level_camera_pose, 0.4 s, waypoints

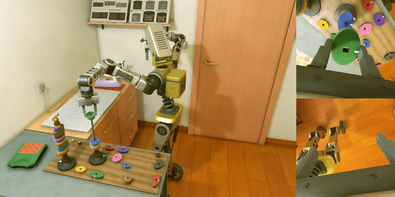R 5 638 1975, 0 100 0, 41 0 91, 110. L -344 703 1135, 0 100 -1, 95 0 31, 48. Base. Camera 1894, -1 47 88, 100 2 0
R501659744500600500541500591110 L414676534500600499595500531048 B500500500

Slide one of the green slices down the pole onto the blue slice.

L414683534499600503595501531048
